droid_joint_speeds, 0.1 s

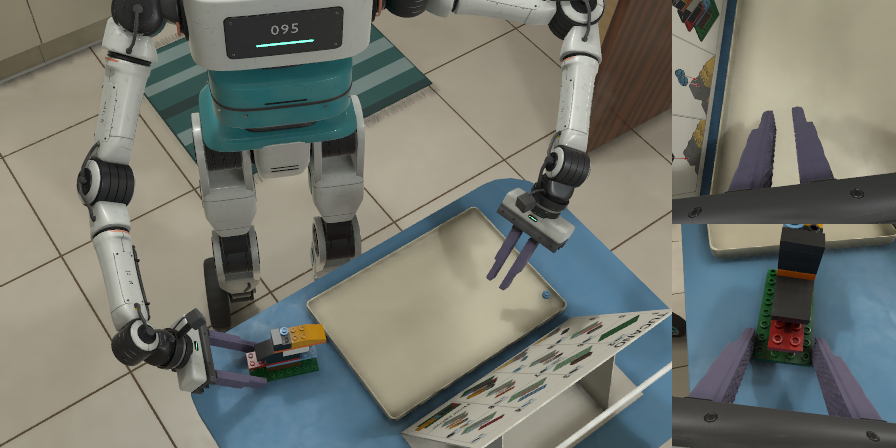R joints 45 21 -34 47 -94 82 -93, 549 -124 17, -5 73 -68, 100 7 0, 62. L joints 72 77 -93 96 -75 48 -44, 480 356 89, 29 -39 -87, -80 -60 0, 19. Torso joints 400. Base. Camera 1241 -133 1462, -56 12 -82, 18 98 3

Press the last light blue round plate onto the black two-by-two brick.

[0.00, 0.00, 0.00, -0.01, 0.00, 0.00, 0.00, 0.59, -0.17, 0.14, 0.08, -0.50, 0.38, 0.13, -0.68, 0.77, 0.000, 0.000, 0.000, 0.00]
